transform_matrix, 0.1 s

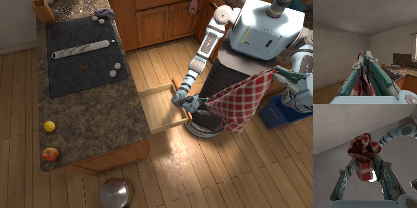R 504 -83 1233, 19 74 64, -97 23 2, 50. L 497 18 1556, 16 -95 26, -99 -17 -1, 3. Camera 923 -159 1970, -39 -20 -90, -45 89 0
right matrix: 0.127 -0.974 0.188 0.504 0.630 0.226 0.743 -0.083 -0.766 0.024 0.642 1.233; gripper: 0.050
left matrix: -0.050 -0.985 0.163 0.497 0.257 -0.170 -0.951 0.018 0.965 -0.006 0.262 1.556; gripper: 0.003

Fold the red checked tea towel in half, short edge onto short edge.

left matrix: -0.051 -0.985 0.163 0.497 0.258 -0.170 -0.951 0.018 0.965 -0.006 0.263 1.557; gripper: 0.000
